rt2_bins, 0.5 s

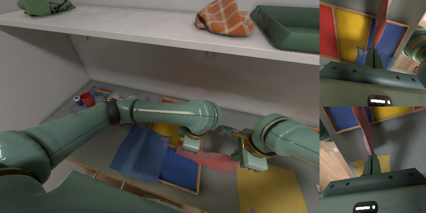R 348 -197 166, 9 0 -100, 100 0 9, 2. L 349 -24 167, 9 0 -100, -100 1 -9, 2. Base. Head 17 49. Camera 126 23 615, 63 19 -75, 29 -96 0

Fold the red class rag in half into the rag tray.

0 175 147 128 128 107 128 255 174 148 128 129 107 129 255 128 128 128 128 128
